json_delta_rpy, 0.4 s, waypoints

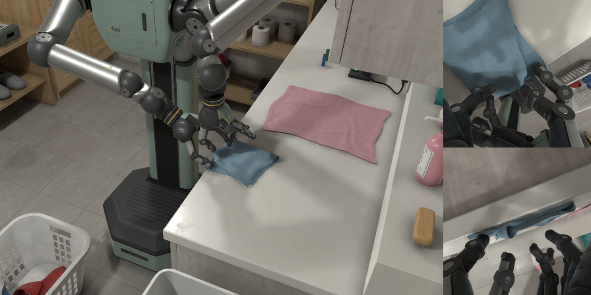R 365 424 929, -5 84 -53, -96 10 26, 81, tips 0 -50 145, 23 103 129, 0 49 146, -23 103 129. L 376 428 956, -7 6 -100, 73 -68 -10, 32, tips 0 13 145, 23 -104 128, 0 -37 147, -23 -105 127. Camera 1322 825 1759, -73 -30 -62, -40 92 3

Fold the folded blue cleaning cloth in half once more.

{"right": {"position": {"x": -0.2, "y": -0.1, "z": -2.5}, "rotation": {"roll": -0.2, "pitch": 0.5, "yaw": 0.0}, "grip": 0.66, "thumb": {"thumb_x": 0.0, "thumb_y": -1.4, "thumb_z": 0.1}, "index": {"index_x": 0.0, "index_y": -0.1, "index_z": 0.1}, "middle": {"middle_x": 0.0, "middle_y": 0.4, "middle_z": 0.0}, "ring": {"ring_x": 0.0, "ring_y": -0.8, "ring_z": 0.5}}, "left": {"position": {"x": -3.2, "y": 6.8, "z": 8.9}, "rotation": {"roll": 0.0, "pitch": 0.1, "yaw": 0.0}, "grip": 0.26, "thumb": {"thumb_x": 0.0, "thumb_y": 0.1, "thumb_z": 0.0}, "index": {"index_x": 0.0, "index_y": 0.7, "index_z": 0.4}, "middle": {"middle_x": 0.0, "middle_y": 0.0, "middle_z": 0.1}, "ring": {"ring_x": 0.0, "ring_y": -1.3, "ring_z": -1.5}}}
